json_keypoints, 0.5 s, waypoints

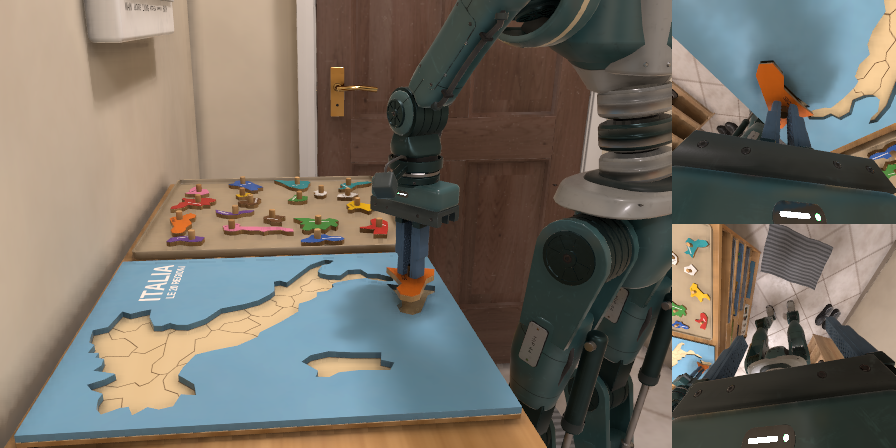R 331 -120 386, 0 0 -100, 0 -100 0, 110. L 32 441 56, 0 0 -100, 99 16 0, 10. Base. Camera -531 973 375, 77 -55 -32, -59 -81 0
{"right": {"points": [331.4, -119.9, 506.2, 331.4, -54.8, 386.3, 331.4, -184.8, 386.2]}, "left": {"points": [32.2, 441.0, 176.0, 47.3, 443.4, 56.0, 17.2, 438.6, 56.0]}, "base": [0.0, 0.0, 0.000]}

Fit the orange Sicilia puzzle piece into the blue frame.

{"right": {"points": [331.8, -120.1, 505.7, 331.8, -55.0, 385.8, 331.8, -185.0, 385.7]}, "left": {"points": [31.4, 440.1, 170.4, 41.3, 441.8, 50.4, 21.5, 438.5, 50.4]}, "base": [0.1, 0.0, 0.000]}
